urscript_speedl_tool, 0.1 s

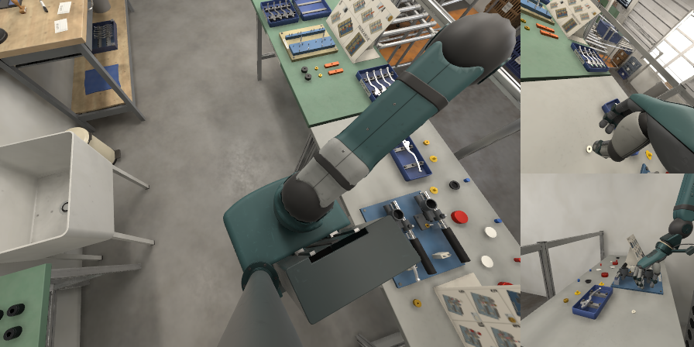R 472 767 432, -1 100 1, 80 0 61, 23, tips 15 28 125, 24 66 125, 7 66 125. Base. Head -25 68. Camera 928, 0 93 37, 100 0 0

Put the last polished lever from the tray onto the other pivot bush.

speedl(in_tool([-0.086, 0.178, 0.021, 0.13, 0.16, 0.33]), a=5)
rq_move(190)
set_thumb([0.000, 0.000, 0.000])
set_index([0.000, 0.000, 0.000])
set_middle([0.000, 0.000, 0.000])
set_base([0.000, 0.000, 0.00])
set_head([0.00, 0.00])
